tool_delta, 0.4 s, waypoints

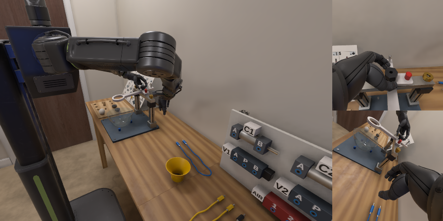R -11 376 769, 0 100 0, -30 0 95, 38, tips 12 14 105, 18 65 106, 4 64 106, -11 66 103, -23 67 92. L -151 340 1058, 51 75 -42, -68 5 -73, 45, tips 12 -10 104, 20 -68 105, 5 -68 105, -8 -35 53, -19 -33 47. Base. Camera 590, 1 44 90, 100 -2 0

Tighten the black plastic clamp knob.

R500500500500500500501t500499500i500500500m500500500l500501500 L505500501496444498500t500500500i500500500m500500500r500501503l500500503 B500500500
